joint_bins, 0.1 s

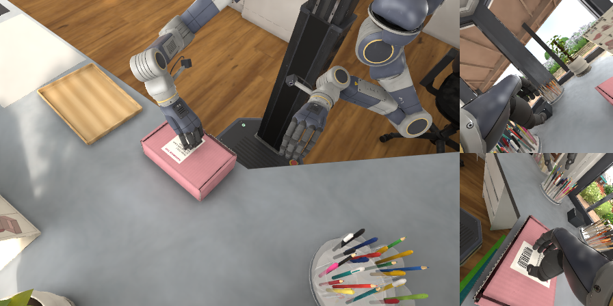R joints 28 50 -54 81 73 -90 -55, 483 -60 854, 0 0 -100, -3 100 0, 35, tips 15 22 124, 21 72 125, 4 72 126, -13 73 122, -28 74 109. L joints -71 -42 30 144 -54 -66 63, 392 204 971, 69 19 -70, -71 -2 -71, 40, tips 15 -19 124, 21 -74 125, 4 -74 125, -12 -75 122, -27 -77 110. Torso joints 530. Base. Camera 807 282 1554, -45 -26 -86, -65 75 11

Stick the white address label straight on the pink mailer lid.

130 125 127 133 126 127 129 94 128 128 128 128 128 128 128 128 128 128 128 128 128 128 128 128 128 128 128 128 128 128 106 128 128 128 128 128 128 128 128 128 128 128 128 128 128 128 128 128 128 128
